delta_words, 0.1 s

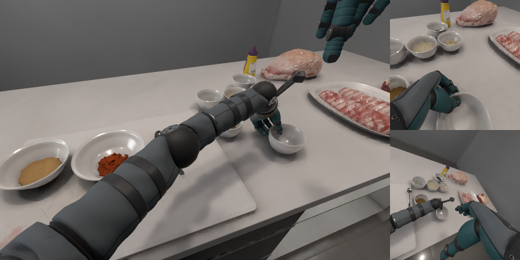R 175 60 258, 0 100 0, 45 0 89, 96, tips 15 -12 123, 21 106 124, 4 106 125, -13 107 122, -28 104 102. L 280 393 475, 58 80 -14, 12 -26 -96, 2, tips 14 -36 125, 20 -53 125, 4 -53 123, -13 -47 120, -28 -53 109. Camera 429, 0 64 77, 100 0 0

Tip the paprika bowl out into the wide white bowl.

R right 0 tipaway 0 L right 0 tipaway 0 open 14t501508499i500488500m500490501r500487501l500491500
